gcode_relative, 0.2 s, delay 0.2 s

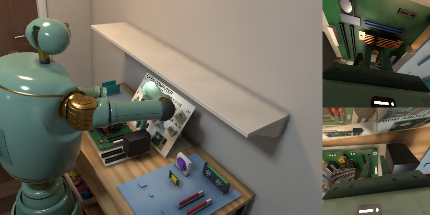R 477 -150 93, -25 3 -97, -10 -99 -1, 24. L 401 -4 60, 27 -9 -96, 28 96 -1, 25. Base. Camera -404 -942 964, 68 51 -53, 66 -75 11

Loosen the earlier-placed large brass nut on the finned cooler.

T2 G91 G1 X-3.3 Y-1.0 Z0.5 A0.0 B0.0 C0.0 S23.8
